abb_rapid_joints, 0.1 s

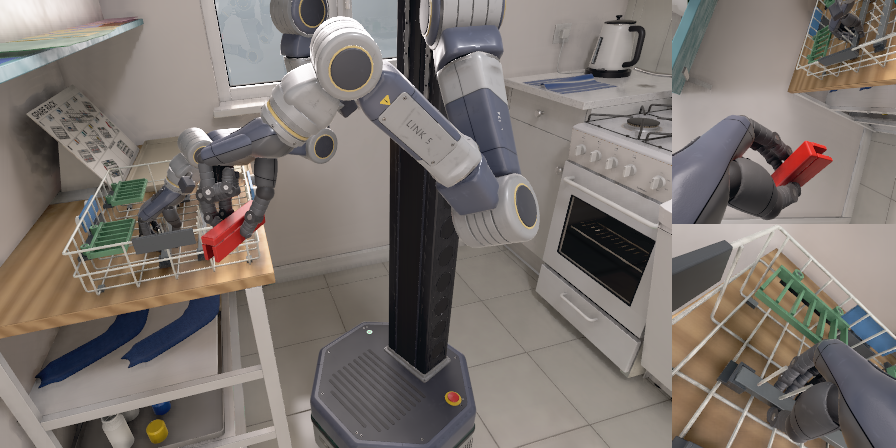R joints 3 2 -2 96 -14 -64 24, 478 -248 844, 1 0 -100, 92 -39 1, 15, tips 15 30 125, 21 60 125, 4 60 124, -12 60 122, -28 58 109. L joints 54 39 -49 114 56 -89 -42, 478 191 1079, 35 7 -93, -48 87 -11, 15, tips 16 -31 124, 24 -60 126, 6 -62 125, -10 -43 56, -22 -41 51. Torso joints 668. Base. Camera 648 627 1328, -52 -69 -50, -78 62 -6
T_ROB_R: MoveAbsJ [3.4,2.2,-1.8,96.2,-14.1,-63.5,23.6], vmax, fine, tool0;
T_ROB_R: g_MoveTo 15.0;
T_ROB_R: Set_thumb [15.3,30.1,124.9];
T_ROB_R: Set_index [20.6,60.0,125.4];
T_ROB_R: Set_middle [3.8,60.2,124.3];
T_ROB_R: Set_ring [-12.1,60.1,121.8];
T_ROB_R: Set_little [-27.8,57.9,109.4];
T_ROB_L: MoveAbsJ [53.7,38.9,-49.2,114.4,55.5,-88.5,-41.6], vmax, fine, tool0;
T_ROB_L: g_MoveTo 14.7;
T_ROB_L: Set_thumb [15.7,-31.2,124.2];
T_ROB_L: Set_index [24.5,-60.2,126.3];
T_ROB_L: Set_middle [6.0,-61.5,125.5];
T_ROB_L: Set_ring [-10.0,-42.5,56.0];
T_ROB_L: Set_little [-21.7,-41.5,51.3];
Set_torso [667.9];
Set_base [0.0,0.0,0.0];

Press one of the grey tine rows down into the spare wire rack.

T_ROB_R: MoveAbsJ [3.4,1.9,-1.8,96.5,-13.9,-64.0,23.5], vmax, fine, tool0;
T_ROB_R: g_MoveTo 18.1;
T_ROB_R: Set_thumb [15.3,28.2,124.9];
T_ROB_R: Set_index [20.6,62.6,125.4];
T_ROB_R: Set_middle [3.8,62.7,124.4];
T_ROB_R: Set_ring [-12.1,62.7,121.9];
T_ROB_R: Set_little [-27.8,60.4,109.4];
T_ROB_L: MoveAbsJ [53.7,39.0,-49.2,114.5,55.6,-88.6,-41.5], vmax, fine, tool0;
T_ROB_L: g_MoveTo 0.0;
T_ROB_L: Set_thumb [19.5,-54.0,116.3];
T_ROB_L: Set_index [21.9,-46.9,121.1];
T_ROB_L: Set_middle [6.0,-54.3,122.8];
T_ROB_L: Set_ring [-10.2,-42.8,55.6];
T_ROB_L: Set_little [-21.1,-41.0,51.8];
Set_base [0.1,0.1,0.0];
